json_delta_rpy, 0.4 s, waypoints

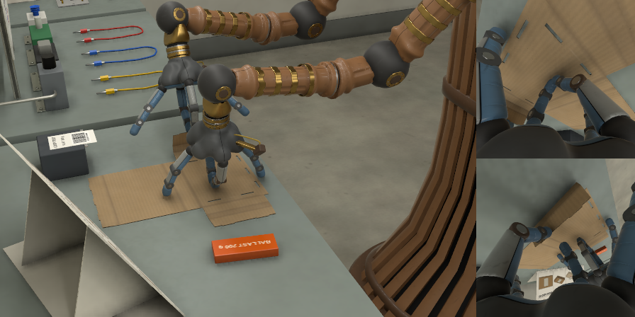R 718 -143 77, 0 43 -90, 0 90 43, 29, tips 0 -24 178, 146 0 158, 0 25 179, -146 0 158. L 716 41 19, 0 -24 -97, 0 97 -24, 0, tips 0 4 177, 116 0 177, 0 -9 179, -115 0 177. Base. Camera 1084 1423 847, -26 -84 -47, -95 32 -4

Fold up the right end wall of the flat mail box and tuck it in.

{"right": {"position": {"x": 0.1, "y": 9.8, "z": 0.1}, "rotation": {"roll": -3.6, "pitch": -0.2, "yaw": 0.1}, "thumb": {"thumb_x": 0.0, "thumb_y": -0.2, "thumb_z": 0.3}, "index": {"index_x": 0.5, "index_y": 0.0, "index_z": -0.5}, "middle": {"middle_x": 0.0, "middle_y": 0.1, "middle_z": 0.0}, "ring": {"ring_x": -0.5, "ring_y": 0.0, "ring_z": -0.5}}, "left": {"position": {"x": -0.3, "y": -1.4, "z": -8.7}, "rotation": {"roll": -0.1, "pitch": 0.1, "yaw": -0.1}, "thumb": {"thumb_x": 0.0, "thumb_y": -19.3, "thumb_z": -13.2}, "index": {"index_x": 0.5, "index_y": 0.0, "index_z": -0.4}, "middle": {"middle_x": 0.0, "middle_y": 32.9, "middle_z": -24.5}, "ring": {"ring_x": -0.1, "ring_y": 0.0, "ring_z": -0.1}}, "base": {"forward": 0.0, "left": -0.1, "turn_left": 0.0}}
